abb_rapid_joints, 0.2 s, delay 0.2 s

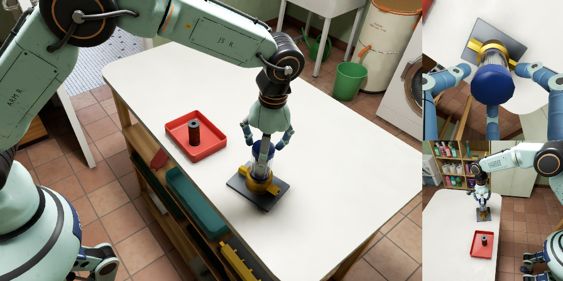R joints 21 32 78 3 63 52, 528 -201 151, -1 1 -100, 27 -96 -1, 65, tips 0 -40 146, 35 20 146, -35 20 146. Torso joints 280. Camera 137 -587 720, 37 60 -71, 85 -53 -1
MoveAbsJ [20.9,32.4,78.5,3.2,62.7,52.0], vmax, fine, tool0;
g_MoveTo 65.2;
Set_thumb [0.0,-40.3,146.4];
Set_index [35.4,20.5,146.2];
Set_middle [-35.2,20.1,146.3];
Set_torso [280.0];

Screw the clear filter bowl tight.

MoveAbsJ [20.8,32.6,78.1,3.0,63.2,-1.3], vmax, fine, tool0;
g_MoveTo 65.0;
Set_thumb [0.0,-40.7,146.4];
Set_index [35.4,20.3,146.2];
Set_middle [-36.0,20.5,146.3];
